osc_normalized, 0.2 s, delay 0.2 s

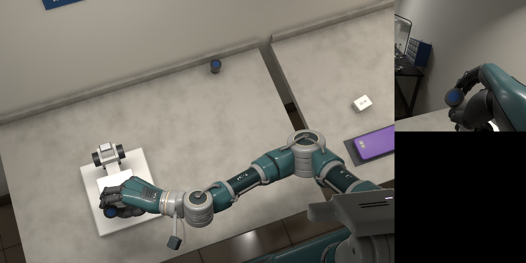R 372 384 1094, 18 69 -70, 60 48 63, 30, tips 15 22 124, 24 67 126, 6 66 126, -10 43 56, -22 42 51. Base. Camera 50 321 2373, 32 -15 -94, -35 -94 3

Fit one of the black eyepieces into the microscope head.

[0.000, 0.000, 0.000, -0.015, 0.000, 0.000, 0.65, -0.013, -0.077, 0.013, 0.006, 0.043, 0.012, 0.001, 0.042, 0.016, 0.000, 0.000, 0.000, 0.000, 0.000, 0.000, 0.000, 0.000, 0.000]
